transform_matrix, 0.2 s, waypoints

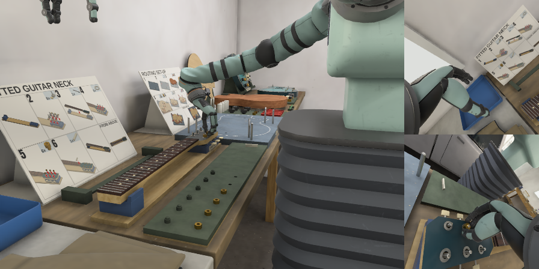R 440 -324 58, 0 0 -100, -82 58 0, 14, tips 13 25 104, 20 52 105, 5 52 105. L 502 254 389, 0 0 -100, -100 0 0, 70, tips 12 2 105, 18 -80 105, 3 -81 105. Base. Camera 77 774 329, 32 -92 -24, -94 -33 0
right matrix: -0.578 -0.816 0.004 0.440 -0.816 0.578 0.001 -0.324 -0.003 -0.003 -1.000 0.058; gripper: 0.014; thumb: 0.013 0.025 0.104; index: 0.020 0.052 0.105; middle: 0.005 0.052 0.105
left matrix: -0.003 -1.000 0.004 0.502 -1.000 0.003 -0.001 0.254 0.001 -0.004 -1.000 0.389; gripper: 0.070; thumb: 0.012 0.002 0.105; index: 0.018 -0.080 0.105; middle: 0.003 -0.081 0.105
base: 0.000 0.000 0.000

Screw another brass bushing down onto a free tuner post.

right matrix: -0.578 -0.816 0.005 0.440 -0.816 0.578 0.000 -0.324 -0.003 -0.004 -1.000 0.058; gripper: 0.012; thumb: 0.013 0.026 0.104; index: 0.020 0.050 0.105; middle: 0.005 0.049 0.105
left matrix: -0.003 -1.000 0.004 0.501 -1.000 0.003 -0.002 0.254 0.002 -0.004 -1.000 0.389; index: 0.017 -0.080 0.105
